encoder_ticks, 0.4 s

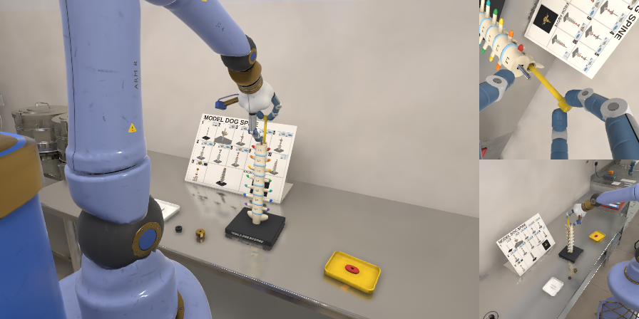R joints 27 -4 5 119 11 18 -13, 533 -184 351, 70 -24 -68, 64 -21 73, 46, tips 0 -61 146, 13 9 147, -14 9 147. Torso joints 530. Base. Camera -270 -190 525, 93 8 -35, 10 -99 4
2360,2008,2100,3403,2169,2247,1901,46,0,-61,146,13,9,147,-14,9,147,530,0,0,2048

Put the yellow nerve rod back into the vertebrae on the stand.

2358,2010,2099,3408,2172,2240,1897,31,0,-61,146,8,8,145,-9,8,145,530,0,0,2048
